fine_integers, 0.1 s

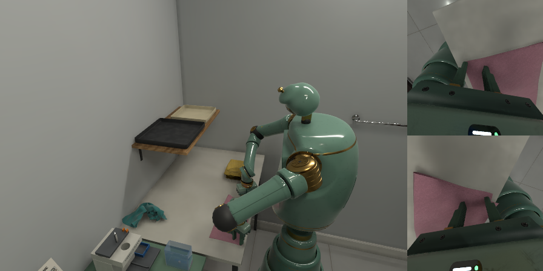R 292 -129 14, -1 -1 -100, -87 -50 1, 42. L 286 160 14, -1 1 -100, 86 -51 -1, 35. Base. Camera 144 1048 1010, 29 -85 -43, -95 -30 -3
29154,-12947,1390,27100,-15674,-68,4239,28631,16008,1393,-27179,-15573,29,3452,0,0,0

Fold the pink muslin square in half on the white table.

28953,-13103,1252,27069,-15652,-92,4240,28489,16155,1170,-27094,-15522,95,3151,-11,-1,-1
